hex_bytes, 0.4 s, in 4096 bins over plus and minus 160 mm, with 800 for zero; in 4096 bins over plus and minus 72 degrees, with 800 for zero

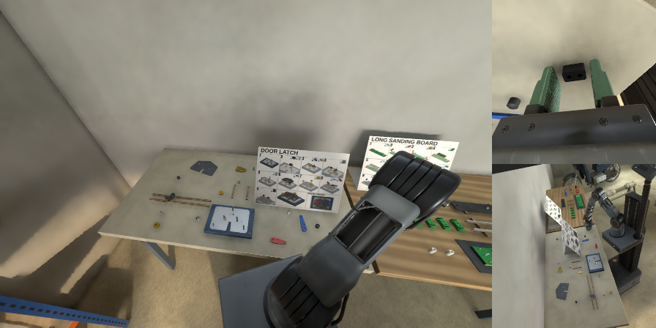R 427 732 293, 0 100 -1, 44 -1 -90, 40. Base. Camera 1615, 0 68 73, 100 0 0

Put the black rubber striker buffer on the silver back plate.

7FE80087480080080092E800800800
